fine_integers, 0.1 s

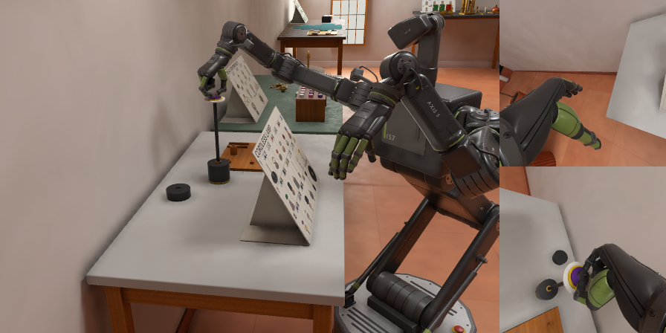R 497 -459 302, 0 0 -100, 100 4 0, 8, tips 17 30 106, 18 63 107, 6 44 66, -10 40 59, -21 40 53. L 549 215 297, 0 0 -100, -100 0 0, 96, tips 15 12 123, 21 -106 124, 4 -106 125, -13 -107 122, -28 -104 102. Base. Camera 1267 872 708, -52 -76 -40, -82 57 -3
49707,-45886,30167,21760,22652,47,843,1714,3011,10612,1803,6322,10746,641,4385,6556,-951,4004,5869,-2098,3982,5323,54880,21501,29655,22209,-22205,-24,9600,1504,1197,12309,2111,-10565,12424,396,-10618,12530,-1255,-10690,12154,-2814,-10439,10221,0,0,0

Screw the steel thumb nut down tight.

49598,-45936,29721,26152,17408,38,0,1816,3696,10323,1995,5387,10363,640,4384,6351,-1038,4107,5739,-2087,4063,5194,54899,21478,29657,22210,-22206,-30,9600,1502,1196,12309,2112,-10565,12424,395,-10618,12530,-1256,-10691,12154,-2815,-10439,10221,-13,-10,-2
